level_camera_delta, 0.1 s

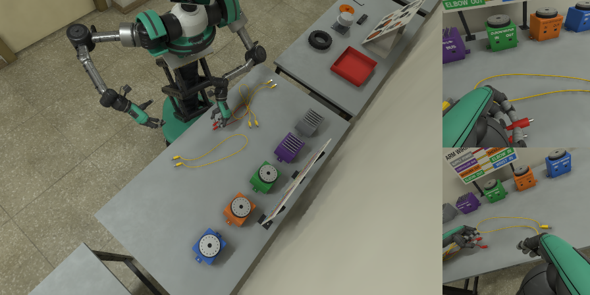R -217 1018 659, 60 56 57, 50 29 -82, 96, tips 15 -12 123, 21 106 124, 4 106 125, -13 107 122, -28 104 102. L 69 1148 682, -41 86 -30, -74 -13 66, 2, tips 18 -34 106, 19 -57 108, 6 -45 64, -10 -41 58, -22 -41 52. Base. Camera 1207, 8 90 43, 100 -9 0

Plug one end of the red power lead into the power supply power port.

R501499502500500500500t500500500 L501499502500500500498t500497499i500504498m500500501r500501501l501501501 B500500500
